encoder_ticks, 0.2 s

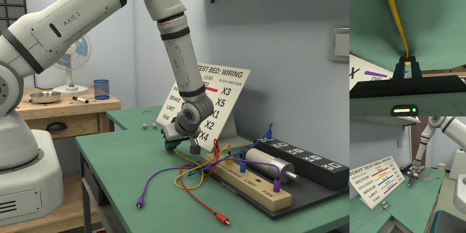R joints 1 47 113 69 49 25, 534 149 21, -2 70 -71, -100 -4 -1, 13. Torso joints 543. Base. Camera 124 -710 372, 43 87 -26, 90 -44 1
2059,2586,3338,2836,2603,2334,13,543,0,0,2048

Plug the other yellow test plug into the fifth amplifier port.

2083,2540,3326,2773,2614,2379,0,543,0,0,2048
